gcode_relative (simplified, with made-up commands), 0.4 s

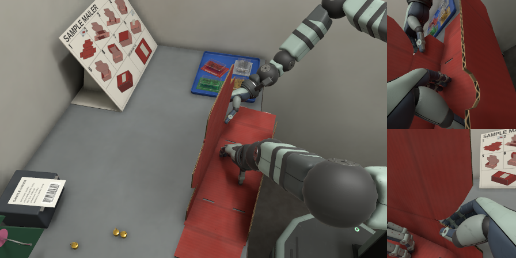R 542 -133 830, 6 85 -53, 100 -4 6, 0, tips 13 34 103, 18 46 105, 5 44 106, -11 42 102. L 490 -5 772, 10 3 -99, -46 89 -2, 81, tips 12 11 103, 18 -90 104, 3 -92 105, -10 -90 102. Base. Camera 508 538 1504, 13 -67 -73, -98 -21 2

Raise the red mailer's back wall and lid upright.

T1 G91 G1 X-13.8 Y-1.7 Z-1.3 A-1.1 B-8.9 C-3.8 S0.0
T2 G91 G1 X0.0 Y0.0 Z0.0 A0.0 B0.0 C0.0 S80.5
T2 M100 (thumb) 1.1 0.3 -0.8
T2 M100 (middle) 0.0 1.2 0.3
